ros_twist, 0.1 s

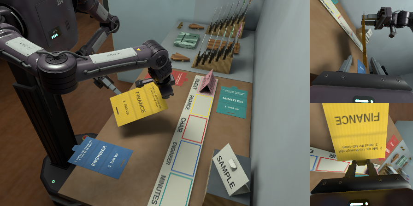R 557 47 167, -3 49 -87, -58 70 41, 31. L 330 26 132, 88 -44 -20, -8 -54 84, 56. Base. Camera 765 -692 783, -24 71 -66, 94 33 0

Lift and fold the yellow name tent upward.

right_twist: {linear: {x: 0.025, y: -0.025, z: 0.012}, angular: {x: 0.09, y: 0.00, z: -0.25}}
right_gripper: {position: 0.000}
left_twist: {linear: {x: 0.023, y: -0.100, z: -0.059}, angular: {x: 0.00, y: 0.00, z: 0.05}}
left_gripper: {position: 0.056}
cmd_vel: {linear: {x: 0.000, y: 0.000}, angular: {z: 0.00}}
